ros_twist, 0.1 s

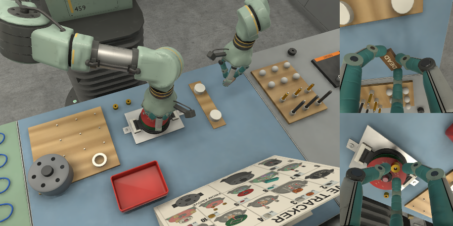R 523 69 75, 0 0 -100, 10 -100 0, 23, tips 0 -20 146, 17 10 146, -17 10 147. L 454 357 80, 0 0 -100, -94 -35 -1, 27, tips 0 7 146, 26 -12 148, -26 -11 148. Base. Camera 845 -93 721, -44 27 -86, 40 91 8

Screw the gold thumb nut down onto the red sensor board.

right_twist: {linear: {x: -0.002, y: -0.002, z: -0.012}, angular: {x: 0.00, y: 0.01, z: 2.07}}
right_gripper: {position: 0.023}
right_thumb: {thumb_x: 0.000, thumb_y: 0.000, thumb_z: 0.000}
right_index: {index_x: 0.000, index_y: 0.000, index_z: 0.000}
right_middle: {middle_x: 0.000, middle_y: 0.000, middle_z: 0.000}
left_twist: {linear: {x: 0.000, y: 0.000, z: 0.000}, angular: {x: 0.00, y: 0.00, z: 0.00}}
left_gripper: {position: 0.011}
left_thumb: {thumb_x: 0.000, thumb_y: 0.000, thumb_z: 0.000}
left_index: {index_x: 0.000, index_y: 0.000, index_z: 0.000}
left_middle: {middle_x: 0.000, middle_y: 0.000, middle_z: 0.000}
cmd_vel: {linear: {x: 0.000, y: 0.000}, angular: {z: 0.00}}
